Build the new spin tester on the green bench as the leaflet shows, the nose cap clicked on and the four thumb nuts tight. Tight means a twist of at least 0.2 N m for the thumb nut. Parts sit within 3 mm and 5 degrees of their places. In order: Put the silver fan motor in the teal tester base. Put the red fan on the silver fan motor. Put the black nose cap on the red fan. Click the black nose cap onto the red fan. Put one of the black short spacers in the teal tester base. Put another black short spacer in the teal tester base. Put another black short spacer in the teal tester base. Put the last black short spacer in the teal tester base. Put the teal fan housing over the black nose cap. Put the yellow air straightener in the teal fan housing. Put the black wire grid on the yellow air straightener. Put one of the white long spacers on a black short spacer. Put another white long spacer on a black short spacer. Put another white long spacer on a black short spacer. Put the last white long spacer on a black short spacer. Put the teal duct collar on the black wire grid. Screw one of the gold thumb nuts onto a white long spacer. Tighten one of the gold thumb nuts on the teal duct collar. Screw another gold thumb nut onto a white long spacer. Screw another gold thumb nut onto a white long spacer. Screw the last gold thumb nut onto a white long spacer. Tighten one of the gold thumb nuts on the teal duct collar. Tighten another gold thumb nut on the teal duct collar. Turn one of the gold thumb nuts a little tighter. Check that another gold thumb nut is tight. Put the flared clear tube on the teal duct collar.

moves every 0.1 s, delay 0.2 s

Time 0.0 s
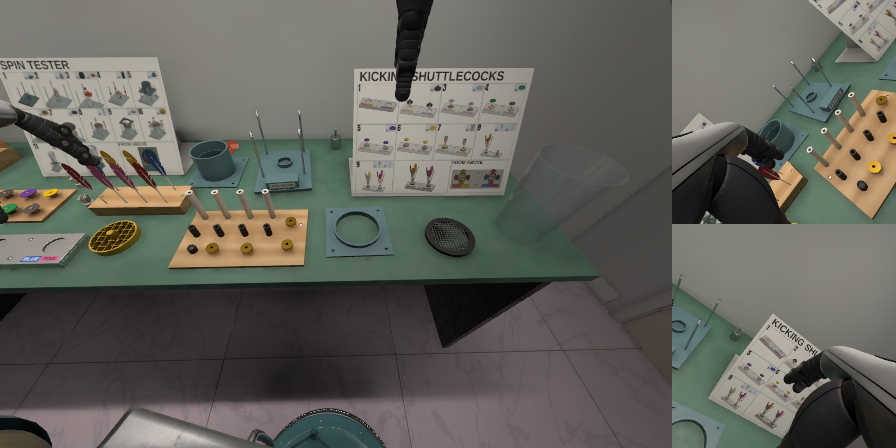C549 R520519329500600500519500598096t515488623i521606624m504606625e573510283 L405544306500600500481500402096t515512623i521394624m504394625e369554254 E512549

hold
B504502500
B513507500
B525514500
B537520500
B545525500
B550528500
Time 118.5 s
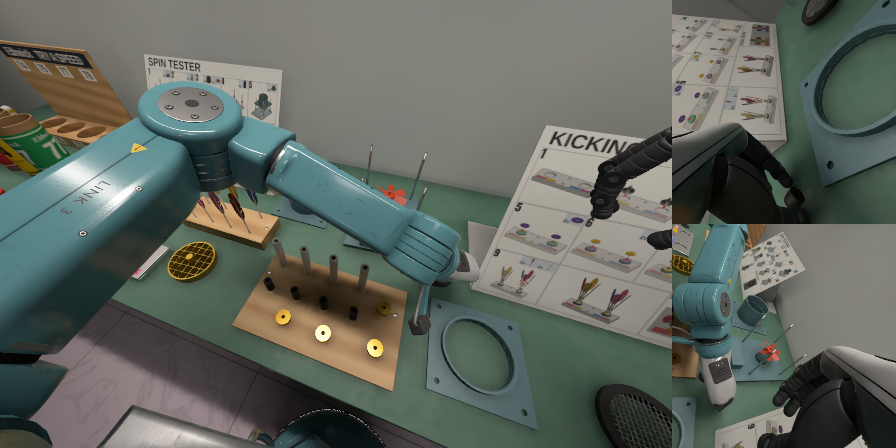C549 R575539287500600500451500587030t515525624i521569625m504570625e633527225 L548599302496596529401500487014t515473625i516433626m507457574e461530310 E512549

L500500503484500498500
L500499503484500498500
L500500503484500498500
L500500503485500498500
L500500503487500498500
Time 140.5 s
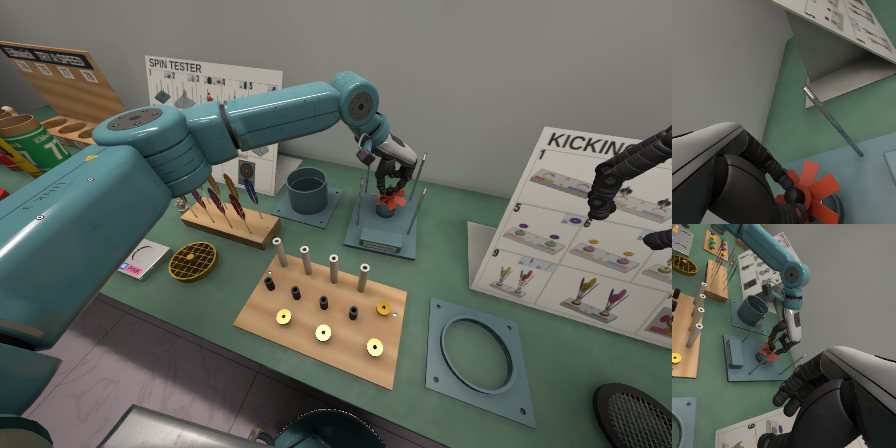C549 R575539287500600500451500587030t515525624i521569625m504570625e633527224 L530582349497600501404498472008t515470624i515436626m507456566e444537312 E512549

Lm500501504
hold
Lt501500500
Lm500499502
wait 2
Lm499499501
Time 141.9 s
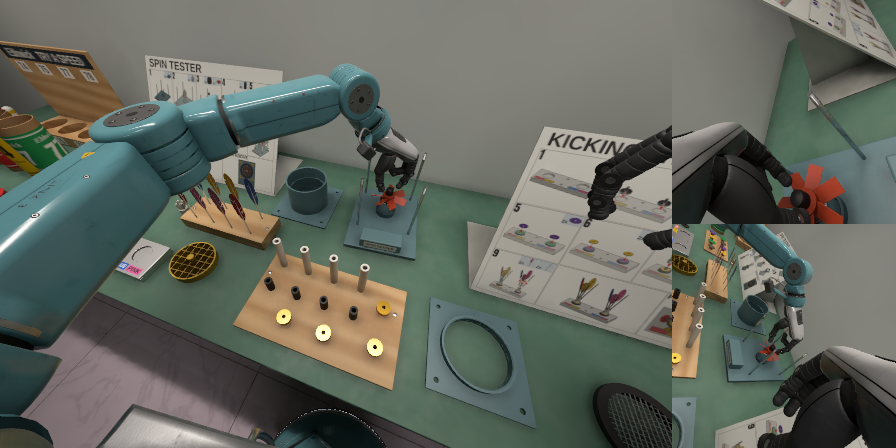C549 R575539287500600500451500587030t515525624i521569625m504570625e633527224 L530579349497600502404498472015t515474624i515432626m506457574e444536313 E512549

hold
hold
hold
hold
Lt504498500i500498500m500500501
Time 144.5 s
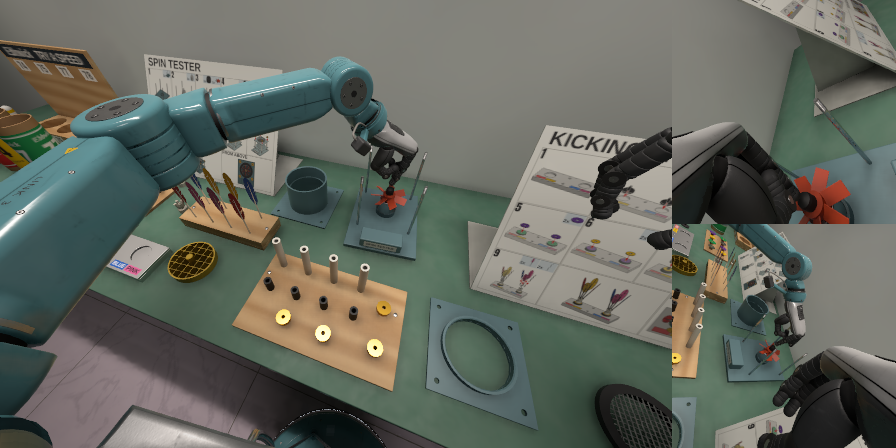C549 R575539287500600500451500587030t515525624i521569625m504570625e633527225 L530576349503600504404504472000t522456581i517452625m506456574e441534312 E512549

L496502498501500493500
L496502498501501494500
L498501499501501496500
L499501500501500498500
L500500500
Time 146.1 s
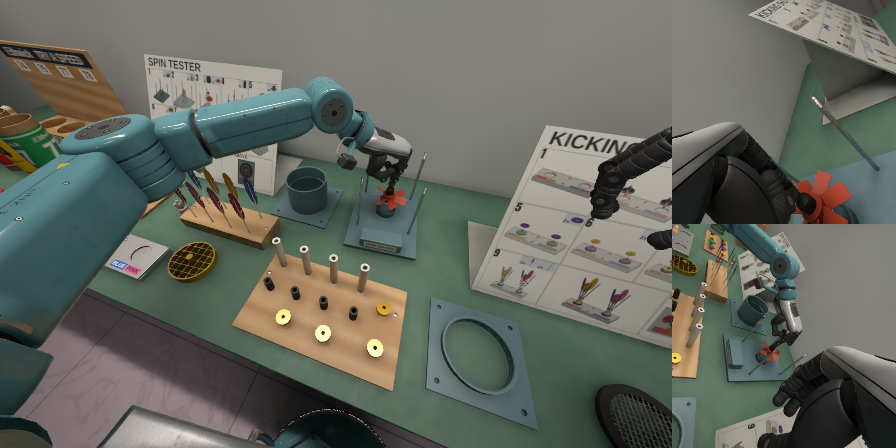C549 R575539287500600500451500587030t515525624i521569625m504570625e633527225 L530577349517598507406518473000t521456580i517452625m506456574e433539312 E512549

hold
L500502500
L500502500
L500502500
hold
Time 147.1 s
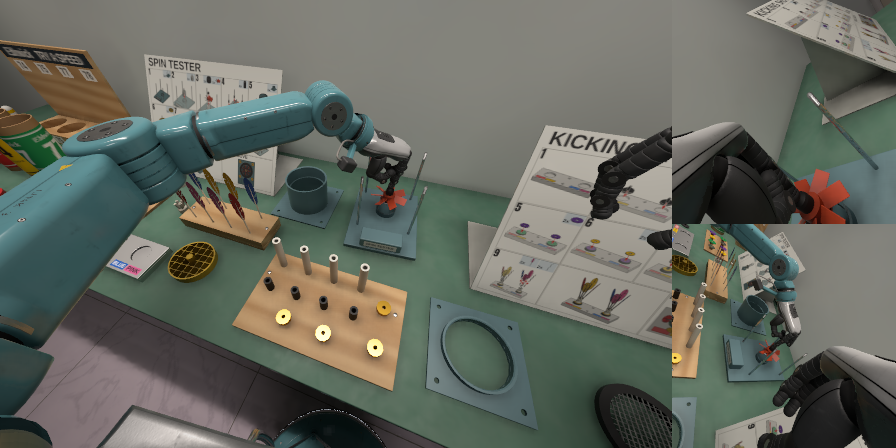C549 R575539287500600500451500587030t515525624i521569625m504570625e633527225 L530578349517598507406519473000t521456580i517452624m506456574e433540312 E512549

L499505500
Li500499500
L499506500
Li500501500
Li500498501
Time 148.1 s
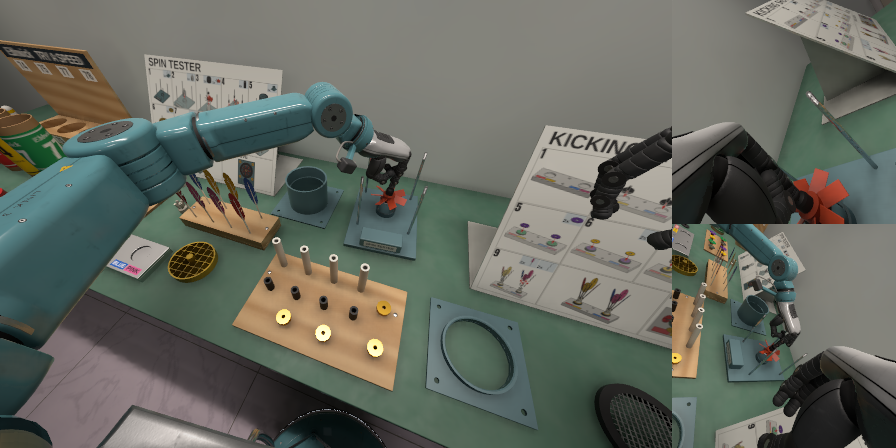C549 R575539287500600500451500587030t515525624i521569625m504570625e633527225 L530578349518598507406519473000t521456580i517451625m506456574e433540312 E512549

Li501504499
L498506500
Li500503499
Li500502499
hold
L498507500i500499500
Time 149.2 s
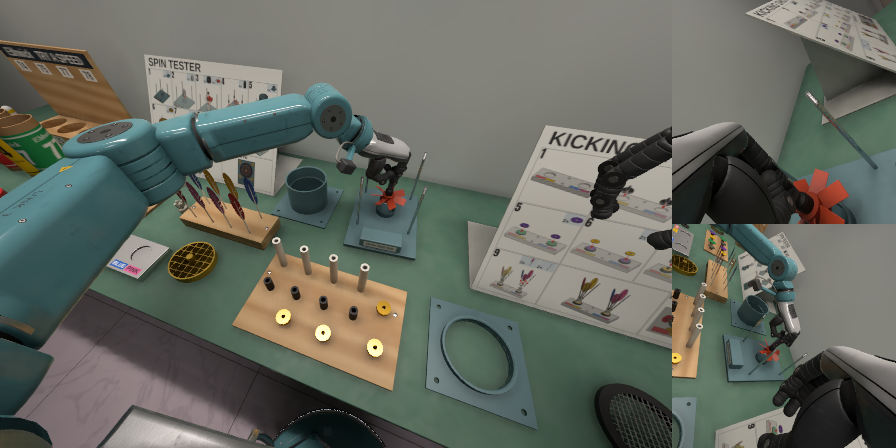C549 R575539287500600500451500587030t515525624i521569625m504570625e633527225 L530579349518598508406519473000t521456580i517452624m506456574e433541312 E512549

Li500499500
L499507501
L499506501
L499504500i500502499
L499502500i499497501
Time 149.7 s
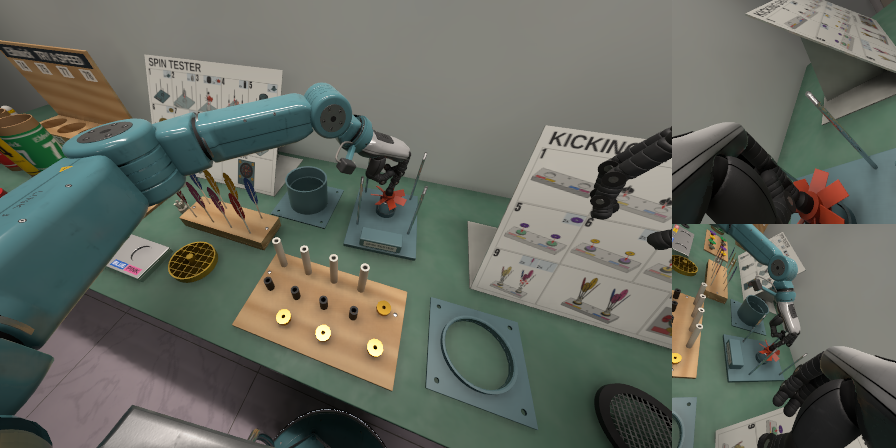C549 R575539287500600500451500587030t515525624i521569625m504570625e633527225 L530578349518598508406519473000t521456580i517451625m506456574e433541312 E512549

L500500501i500503499
L500497501
L500494501i501504498
L500492500i500502500
L500491500i500499501
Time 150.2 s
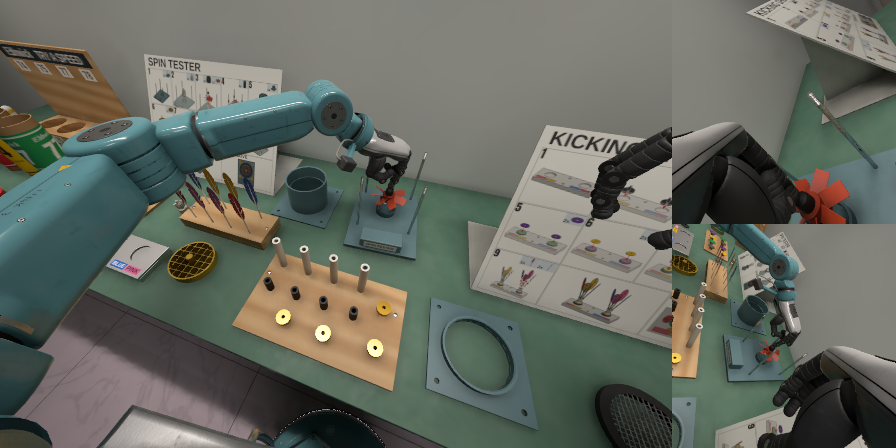C549 R575539287500600500451500587030t515525624i521569625m504570625e633527224 L530578349517598507406518473000t521456580i517453624m506456574e433540312 E512549

L500492500
L500494500i500499500
L500497500
hold
Li500498501
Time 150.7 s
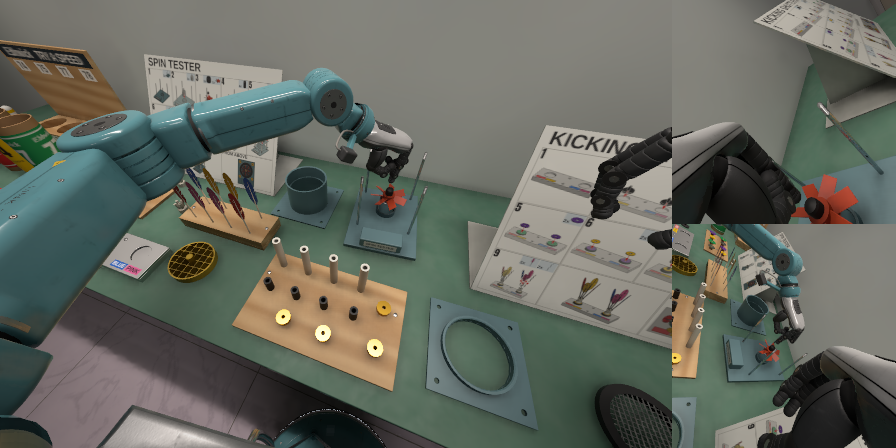C549 R575539287500600500451500587030t515525624i521569625m504570625e633527225 L530574349517598507406518473000t521456580i518454624m506456574e433538312 E512549

L500500500
hold
Lt500499502i499496501
Lt499502518i498483504
Lt497519538i497462504
Lt495542540i498452500
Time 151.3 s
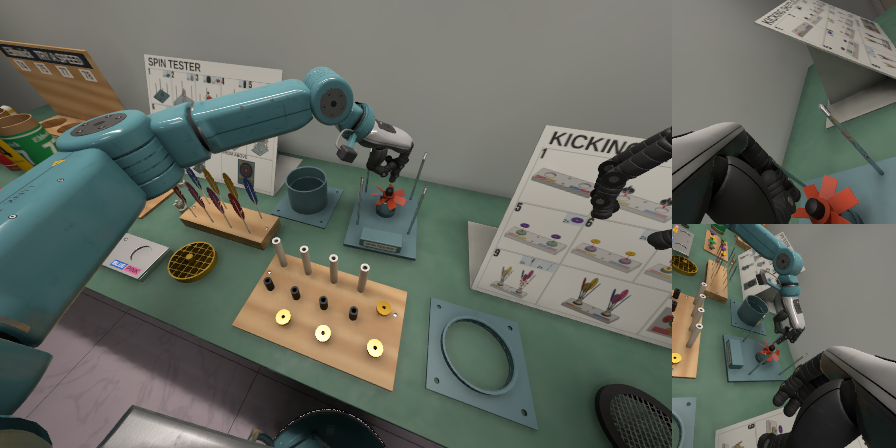C549 R575539287500600500451500587030t515525624i521569625m504570625e633527225 L530574349517598507406518473000t521456582i517451625m506456574e433538312 E512549

Lt496551523i500460495
hold
Lt499518498
Lt499507498i500494498
hold
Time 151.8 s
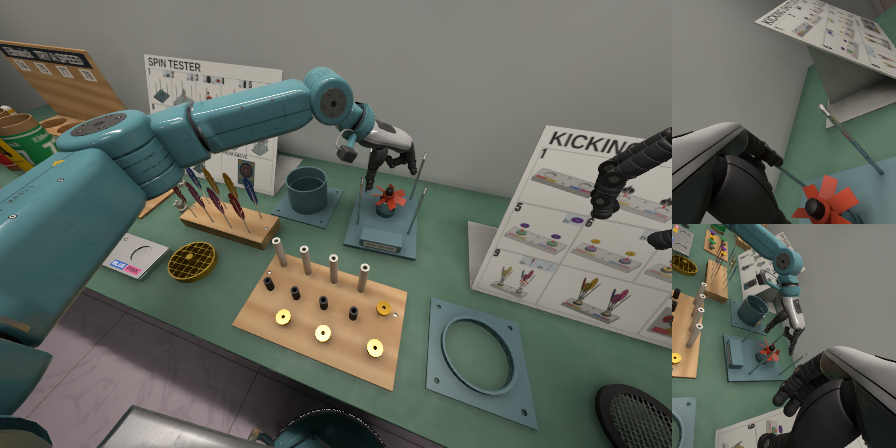C549 R575539287500600500451500587030t515525624i521569625m504570625e633527225 L530574349517598507406518473064t516507624i515400625m506456574e433538312 E512549

hold
Lt500501500
hold
L501501499499500501500t500489502i500506501
L501502499499500503500t500486502i500512501
L501503500498500504500t500488501i500510500e507493500
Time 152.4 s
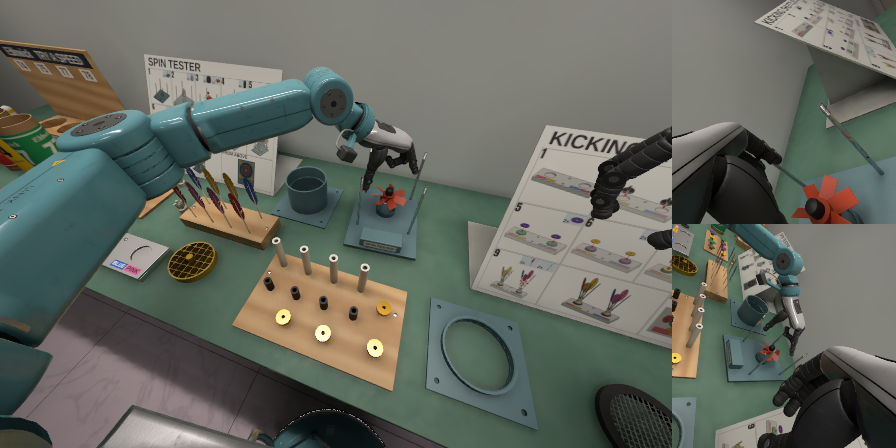C549 R575539287500600500451500587030t515525624i521569625m504570625e633527225 L530574349517598507406518473071t515513623i515397625m506456574e433538312 E512549

L501503500498500505500t500490500i500506499
L501503500498500505500t500491499i500507499
L501504500498500505500t500490500i500511500
L501504500498500505500t500489500i500511500
L501503500499500505500t500489500i500511500
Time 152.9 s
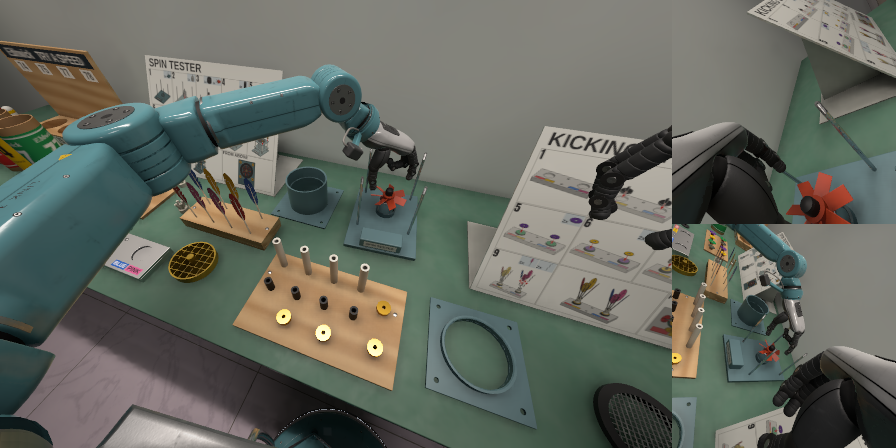C549 R575539287500600500451500587030t515525624i521569625m504570625e633527225 L530576349510599504404510472045t515494625i516412626m506456574e437536313 E512549

L502503500499500504500t500491500i500511500
L501504500498500504500t500492500i500505500
L500504500499500503500t500498500i500504500
L500505500500500502500t500497500
L500505500t500496499i500507499
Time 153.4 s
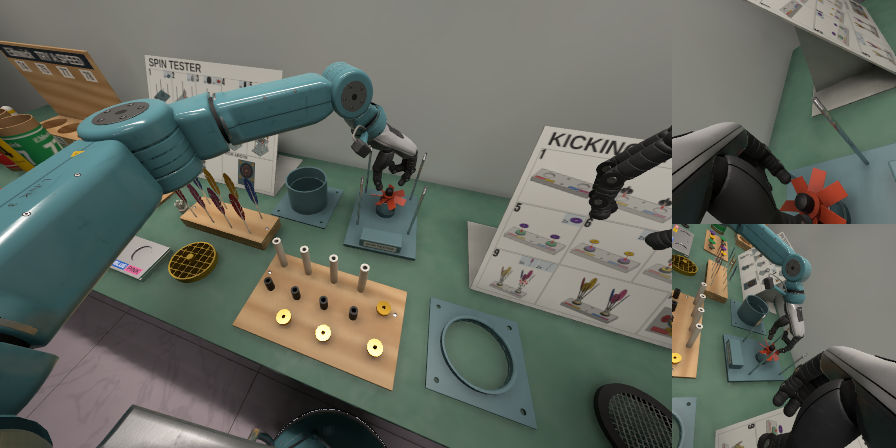C549 R575539287500600500451500587030t515525624i521569625m504570625e633527225 L530578349502600501404502472022t515479625i516429626m506456574e442535312 E512549

L500506500t500498500i499501500
L500506500t500499500
L500507500
L501505500i500499500
hold
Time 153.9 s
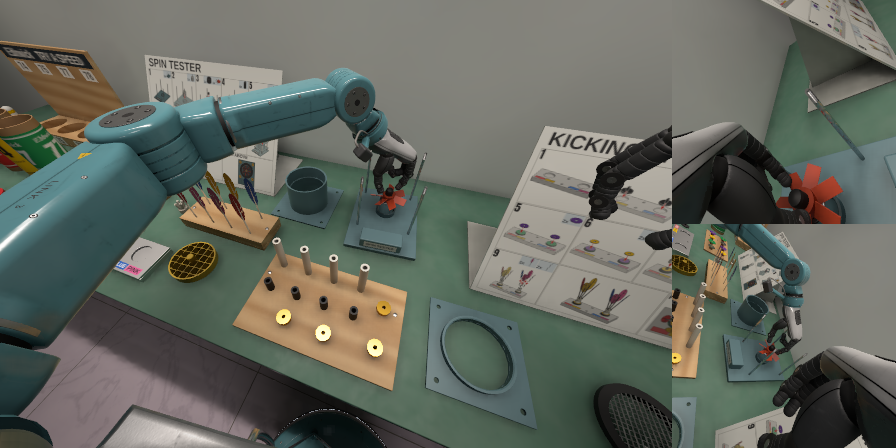C549 R575539287500600500451500587030t515525624i521569625m504570625e633527225 L530580349500600501404500472017t515476624i515432626m506456574e442536312 E512549

L500501500
hold
hold
Lt500497500i500504500
Lt500495500i500506500
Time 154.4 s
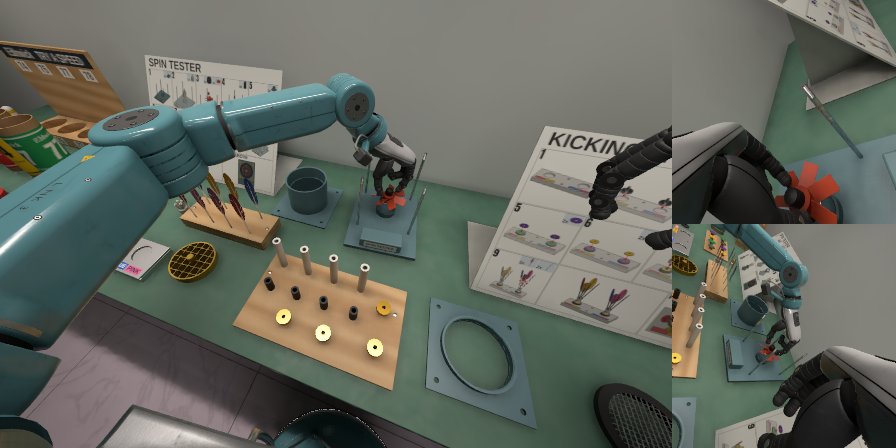C549 R575539287500600500451500587030t515525624i521569625m504570625e633527224 L530582349500600500404500472017t515476625i515431626m506456574e443537312 E512549

Lt500495500i500506500
Lt500495500i500506500
Lt500495500i501506500
Lt500496500i501506500
Lt500499499i500503499
Lt500496499i500506498m500500499
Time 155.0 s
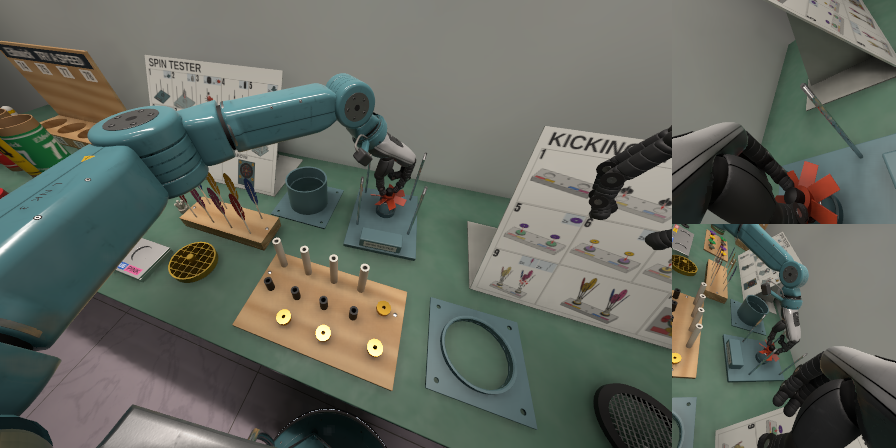C549 R575539287500600500451500587030t515525624i521569625m504570625e633527224 L530582349500600500404500472007t515469625i515439626m506456574e442537312 E512549

L500500500m500500497
Lt500494499i501505499
Lm500500497
hold
Lt501496499i501506498m500500497
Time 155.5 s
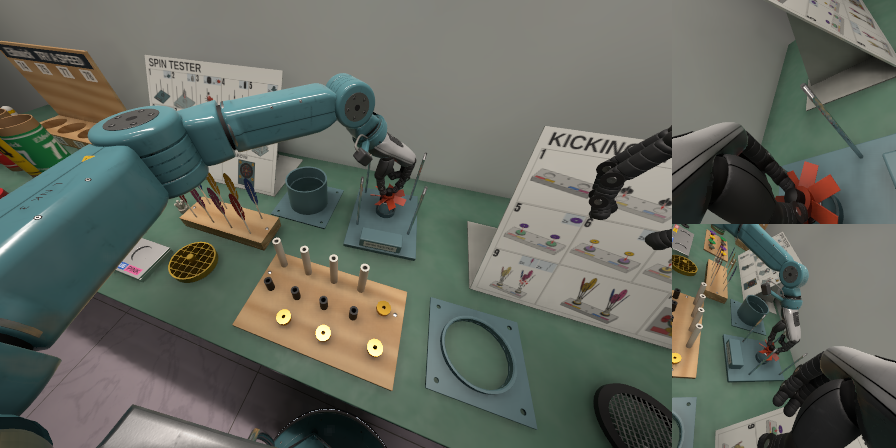C549 R575539287500600500451500587030t515525624i521569625m504570625e633527224 L530582349500600500404500472006t515469625i516440626m506456572e442537312 E512549

hold
hold
L500499500
L500498500
hold
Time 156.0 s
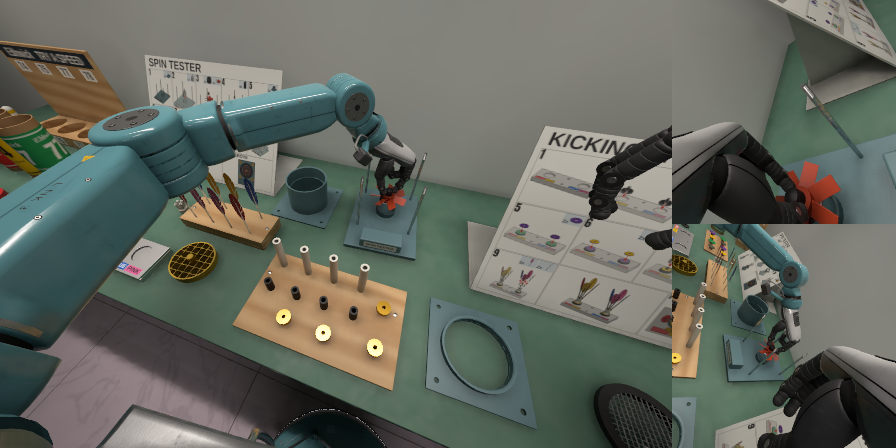C549 R575539287500600500451500587030t515525624i521569625m504570625e633527224 L530582349500600500404500472006t516469625i516441626m506456568e442537312 E512549

L500498500
hold
hold
hold
hold
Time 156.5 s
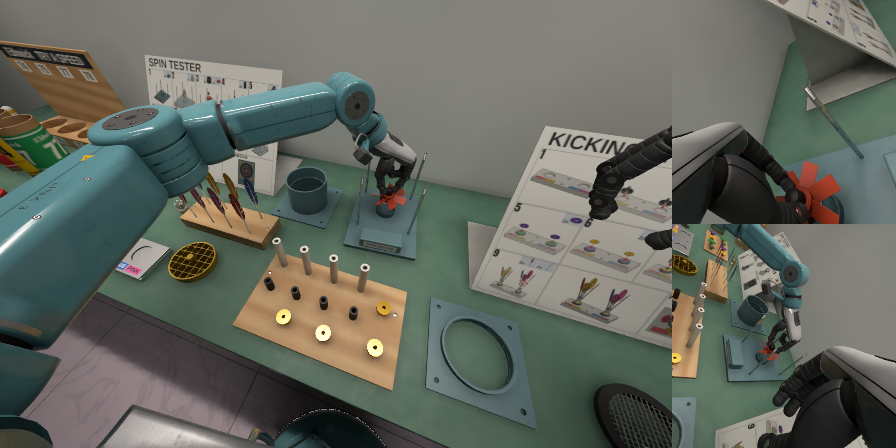C549 R575539287500600500451500587030t515525624i521569625m504570625e633527224 L530581349500600500404500472006t516469625i516441626m506456568e443537312 E512549

L500501500
hold
L500501500
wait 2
Lt500497499i500502499
Lt500501500i500500501
Li500499500
Lt500502500i500499500
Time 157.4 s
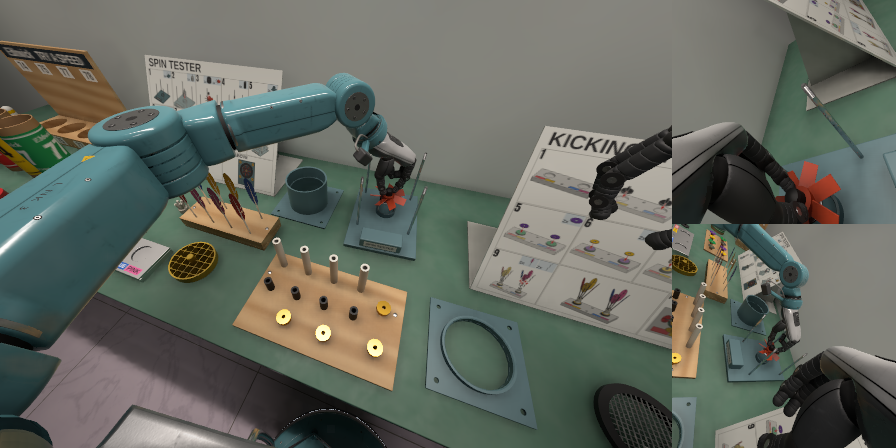C549 R575539287500600500451500587030t515525624i521569625m504570625e633527224 L530582349500600500404500472006t516469625i516440626m506456568e443537312 E512549

Lt500502500i500498499
Lt500503500i500497500
Lt500507500i500490499m500500502
Lt500507500i499488499
Li499492500m500500502
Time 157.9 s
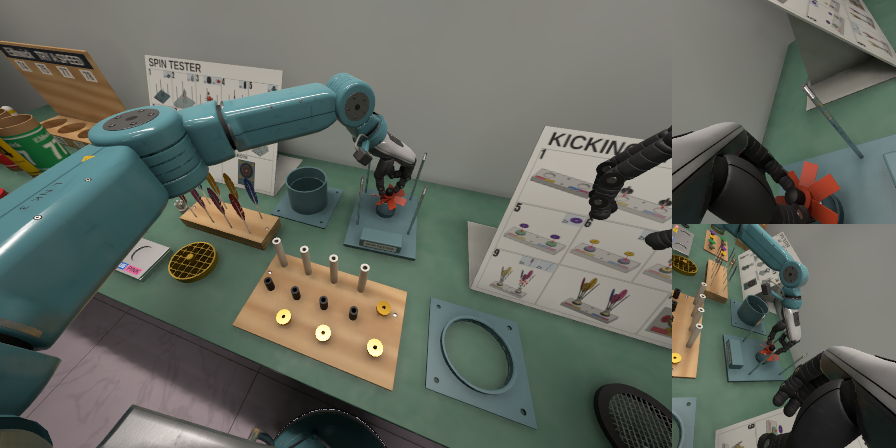C549 R575539287500600500451500587030t515525624i521569625m504570625e633527224 L530582349500600500404500472010t515472625i516437626m506456568e443537312 E512549

Lm500500504
Li500501500
Li500501500
hold
Lm500500501
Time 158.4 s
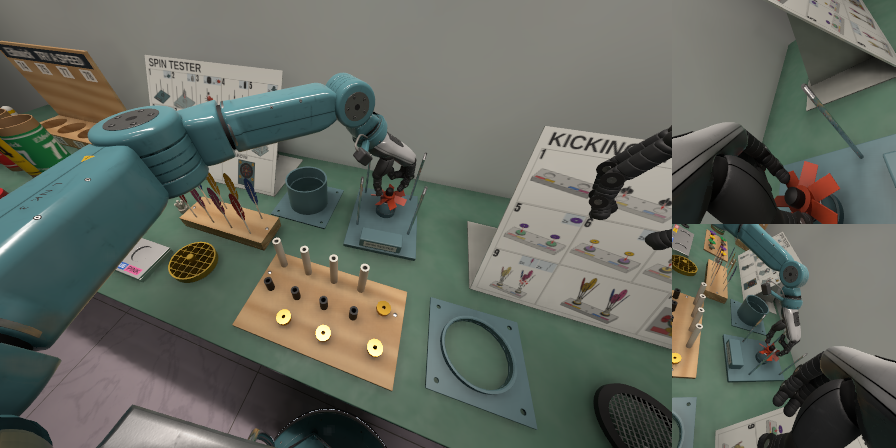C549 R575539287500600500451500587030t515525624i521569625m504570625e633527224 L530582349500600500404500472022t515479625i515427625m507456573e443537312 E512549

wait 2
R492502501 L500493500
R483504501 L500485500
R473507502500499500500 L500479499
R466509503500498500500 L500477499
R458510504500498500500 L500474500
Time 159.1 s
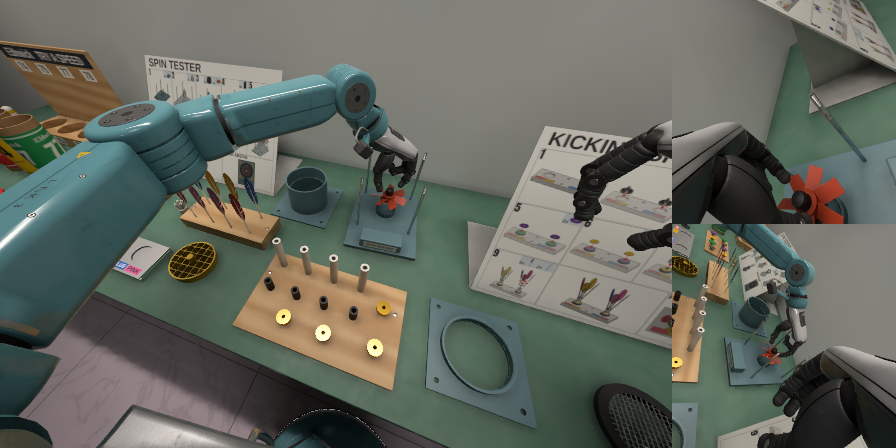C549 R571540287500600500451500587030t515525624i521569625m504570625e633527227 L530579349500600501404500472022t515479625i515427626m507456574e443536312 E512549

R452511505500498500500 L500472501
R448512505500497501500e481489544 L499467501e504480498
R447513505500497501500 L497463500
R447513504500497500500 L489465502500499500500
R447513505500498500500 L479473505500498500500
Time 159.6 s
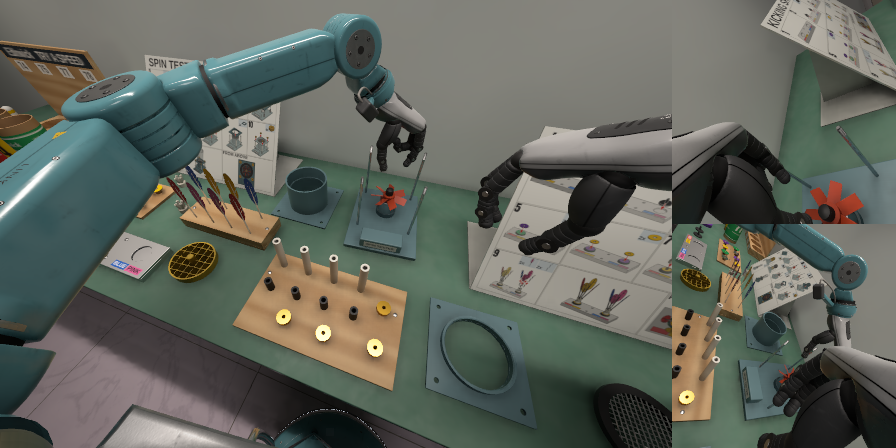C549 R546546290500600500447501585030t515525624i521569625m504570625e626523246 L530562349500600501404500472022t515479625i515427626m507456574e444528312 E512549

R446513505501498501500 L467480509499497500500
R446512504501497501500e458491539 L459484509499496500500
R446512504500497501500 L455487510500496500500e465494497
R446512505500497500500 L454488510500496500500
R446513505 L454488511500496500500
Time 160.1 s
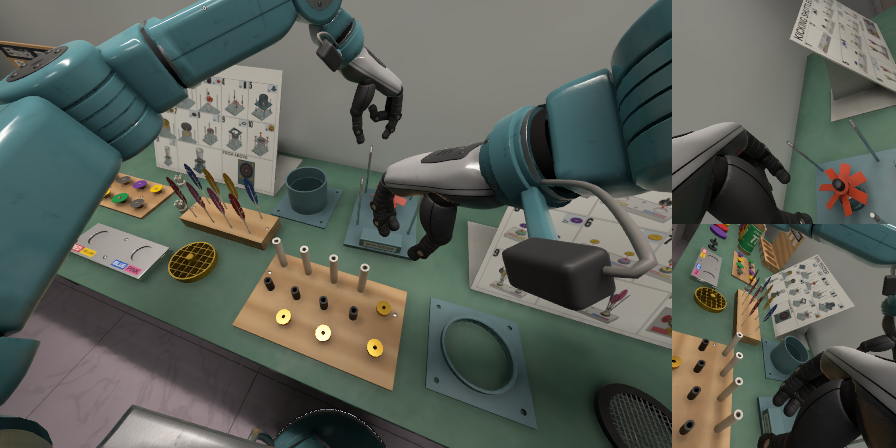C549 R517553291501600500443501582030t515525624i521569625m504570625e606518270 L515550352500600500405500467022t515479625i515427626m507456574e435522311 E512549

R446513504501497501500 L455489511500496501500
R446513505501497501500 L456489511500496501500
R448513505500497501500 L458489510500496500500
R451514504500498501500 L463490509500497500500e480496492
R457516504500498501500e460497505 L470492508500498500500
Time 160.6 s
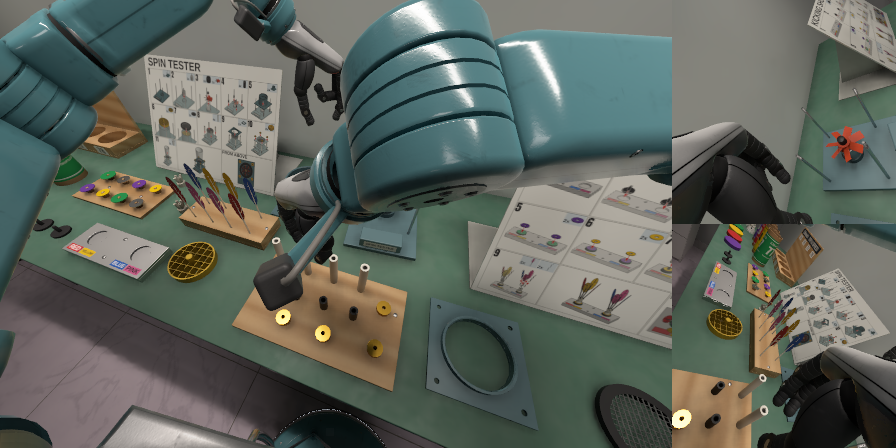C549 R489559294501600500439501579030t515525624i521569625m504570625e579517284 L491543357500600500408500461022t515479625i515427626m507456574e418521308 E512549

R468519504e471493501 L479494505500498501500
R478521505501499501500 L486496504
R486525505 L493498502
R491530504
R494531504500500500500e493523504
